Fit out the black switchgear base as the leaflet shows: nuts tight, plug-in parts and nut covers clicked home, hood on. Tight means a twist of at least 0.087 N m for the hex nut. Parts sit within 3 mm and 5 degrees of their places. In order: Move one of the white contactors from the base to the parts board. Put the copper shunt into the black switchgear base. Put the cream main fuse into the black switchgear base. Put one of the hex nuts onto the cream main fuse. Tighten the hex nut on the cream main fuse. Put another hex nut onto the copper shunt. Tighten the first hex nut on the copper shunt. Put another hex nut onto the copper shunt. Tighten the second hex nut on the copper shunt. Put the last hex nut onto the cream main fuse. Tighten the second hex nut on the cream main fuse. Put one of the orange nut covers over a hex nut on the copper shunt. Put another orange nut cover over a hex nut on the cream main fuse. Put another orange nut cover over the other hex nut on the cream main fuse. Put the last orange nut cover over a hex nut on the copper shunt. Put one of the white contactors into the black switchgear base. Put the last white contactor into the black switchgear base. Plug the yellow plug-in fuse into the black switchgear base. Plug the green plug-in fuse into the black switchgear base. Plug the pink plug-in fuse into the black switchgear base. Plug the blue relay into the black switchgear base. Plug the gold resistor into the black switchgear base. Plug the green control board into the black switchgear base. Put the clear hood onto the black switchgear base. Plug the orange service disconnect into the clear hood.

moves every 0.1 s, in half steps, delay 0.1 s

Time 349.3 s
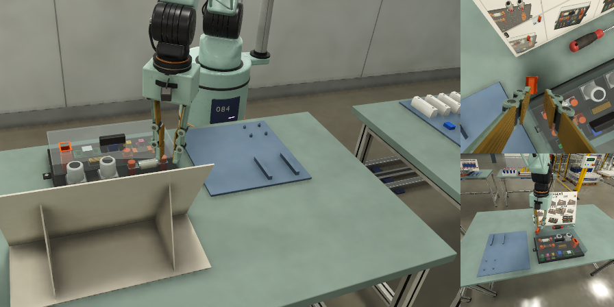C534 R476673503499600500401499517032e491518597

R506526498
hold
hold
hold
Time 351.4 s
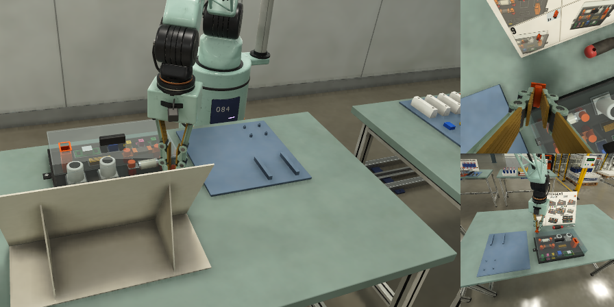C534 R478680501500600500401500512015e491522593

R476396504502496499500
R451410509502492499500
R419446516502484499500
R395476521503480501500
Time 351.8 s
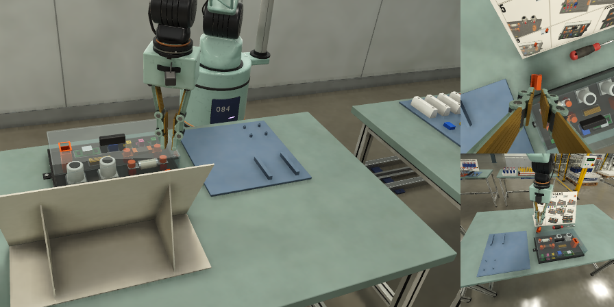C534 R474659502500600499400500509010e491514603

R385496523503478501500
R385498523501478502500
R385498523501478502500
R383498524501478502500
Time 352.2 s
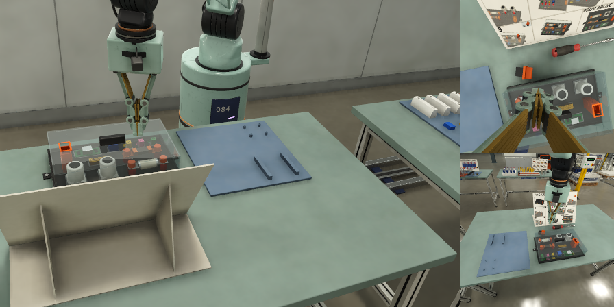C534 R452656506501600499400501494000e480514606

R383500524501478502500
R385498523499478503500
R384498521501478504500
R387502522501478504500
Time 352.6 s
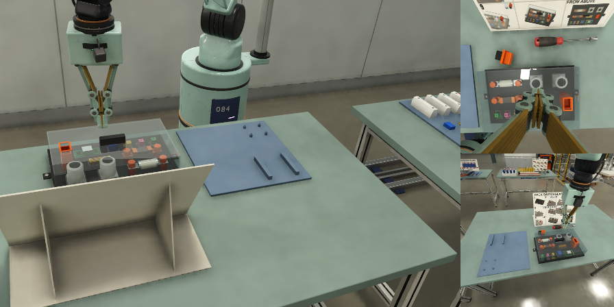C534 R428655511502600499402502478000e468515607

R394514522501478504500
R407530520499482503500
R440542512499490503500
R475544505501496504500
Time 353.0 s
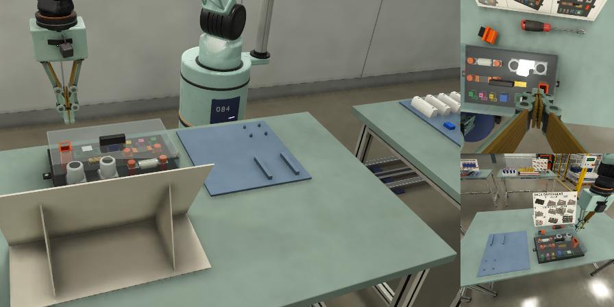C534 R407658515502600500407501463000e456519608

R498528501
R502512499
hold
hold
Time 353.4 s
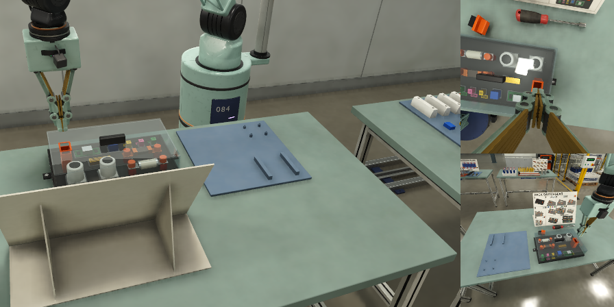C534 R403664516501600500408500461000e454522606

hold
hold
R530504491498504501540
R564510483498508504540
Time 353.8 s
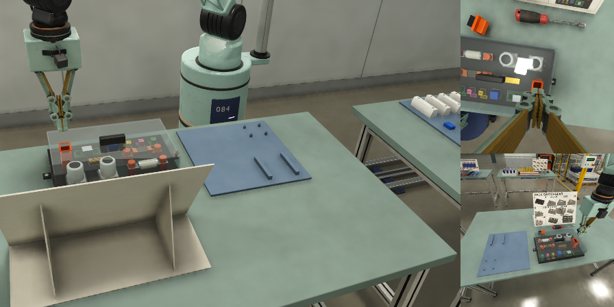C534 R403664516500600500408500462000e454522606

R591514477498512508540
R600514473497514509540
R606514471497516509540
R607516473498516508540
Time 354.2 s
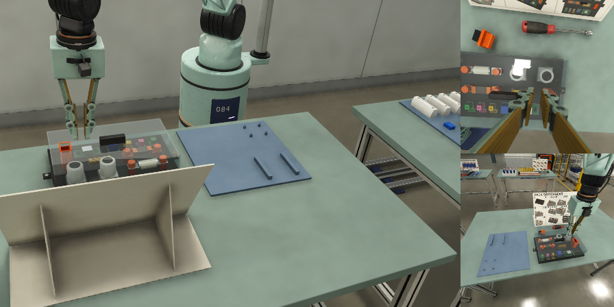C534 R419666512495600498405495469024e464519604

R607518473497514507534
R606516474497514507500
R607514473497514507500
R606516471499514506500
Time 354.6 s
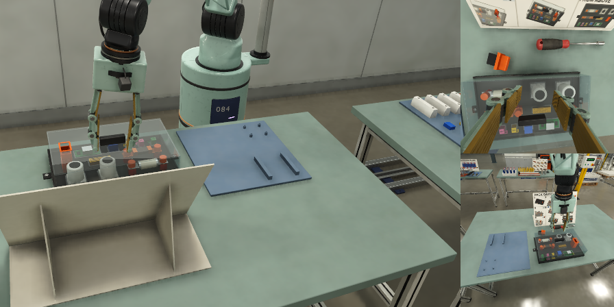C534 R441670506488599498403488480072e478518601

R606516471497514507500
R605520472497514507500
R594534475499514506500
R574550476501512504500
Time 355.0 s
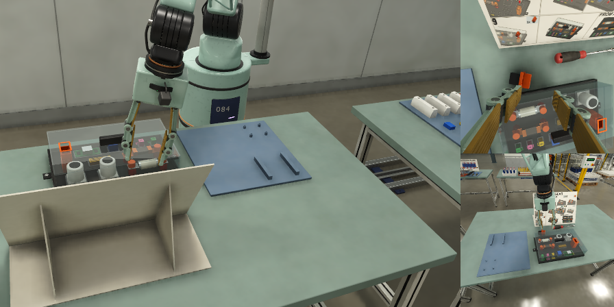C534 R463673500482598498402482491072e492519596

R540552485499506503500
R512544497
R497524502
hold
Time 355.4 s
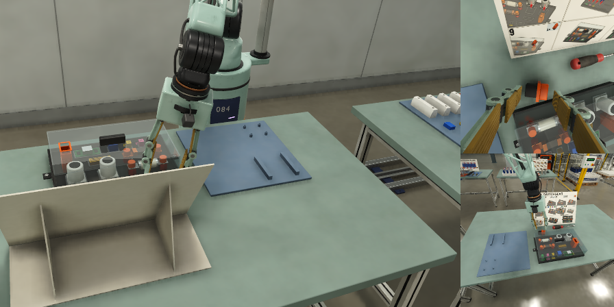C534 R473683497478598500403478496072e498525588

R500500500
hold
R500504500
R497514499
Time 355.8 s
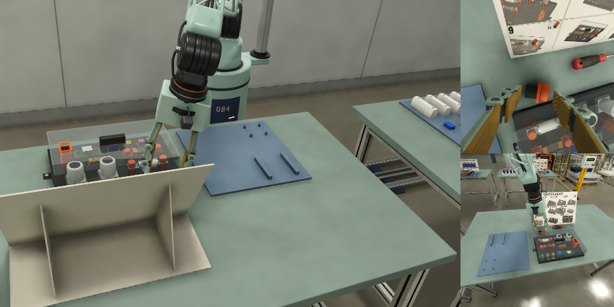C534 R473684497479598499402479496072e498525588

R494528499
R492536498
R491534501
R493530500
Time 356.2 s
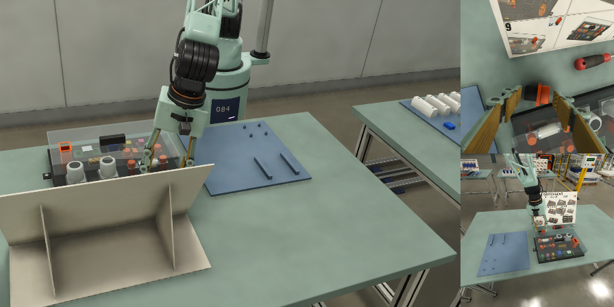C534 R472689497479598499402479496072e497528586

R496526501
R497516499
hold
hold
